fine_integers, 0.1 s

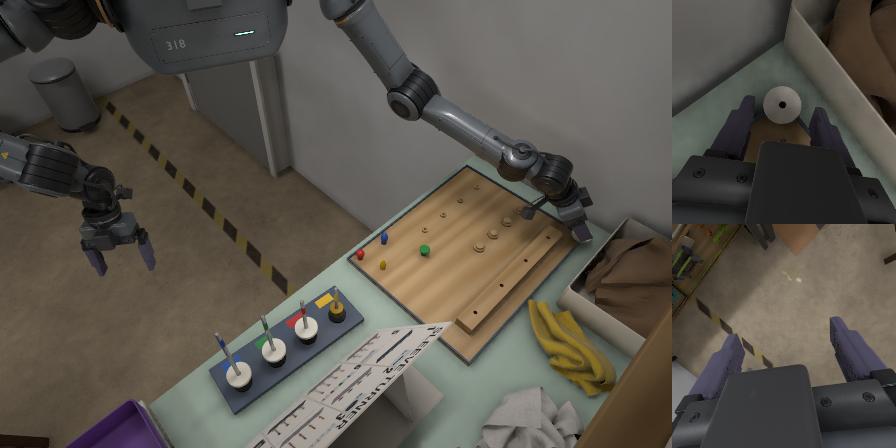R 303 -301 868, 25 -5 -97, -18 -98 0, 94. L 478 754 807, 23 57 -79, 93 -37 0, 61. Base. Camera 941 -3 1632, -61 17 -77, 30 95 -2
30262,-30116,86806,30809,-2720,3986,9400,47830,75419,80683,-22125,-14948,-7625,6081,0,0,0

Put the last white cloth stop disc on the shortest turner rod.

30287,-30107,86811,30812,-2722,3984,9400,48501,76789,78803,-22169,-14984,-7584,6039,-15,-25,0
